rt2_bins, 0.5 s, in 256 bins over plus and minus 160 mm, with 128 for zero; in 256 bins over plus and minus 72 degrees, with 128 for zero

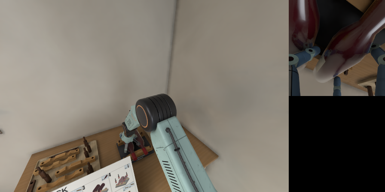R 612 30 70, 36 0 -93, -1 100 0, 102, tips 0 -48 147, 58 34 147, -53 31 148. Base. Camera 50 168 743, 80 -41 -44, -45 -89 0

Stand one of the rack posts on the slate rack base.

0 125 128 136 128 128 128 76 128 127 128 128 128 128 128 128 128 128 128 128
